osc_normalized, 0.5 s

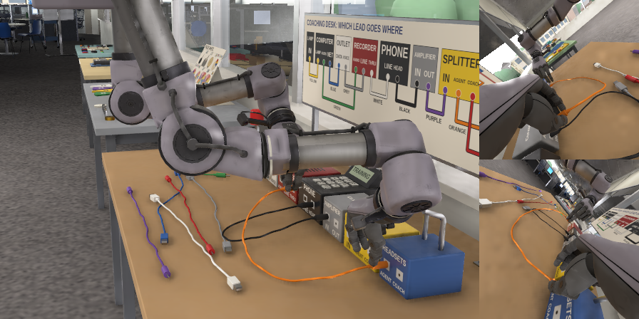R 453 -158 869, 15 25 -96, -21 95 22, 29, tips 15 25 125, 22 69 126, 5 69 126, -11 40 67, -27 38 59. L 369 114 909, 4 -22 -98, -17 96 -22, 6, tips 15 -36 124, 21 -58 125, 5 -57 125, -12 -43 56, -28 -40 51. Base. Camera 119 -1088 1291, 11 96 -26, 99 -12 0

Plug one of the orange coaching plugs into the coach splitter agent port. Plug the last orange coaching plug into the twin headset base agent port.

[-0.150, -0.062, 0.138, 0.000, 0.000, 0.000, 0.40, 0.000, 0.000, 0.000, 0.000, 0.000, 0.000, 0.000, 0.000, 0.000, 0.000, 0.000, 0.000, 0.000, 0.000, 0.000, 0.075, -0.017, 0.003, -0.006, -0.005, 0.208, 1.00, 0.000, 0.000, 0.000, 0.000, 0.008, -0.002, 0.000, 0.000, 0.000, 0.000, 0.000, 0.000, 0.000, 0.000, 0.000, 0.000, 0.000, 0.000]
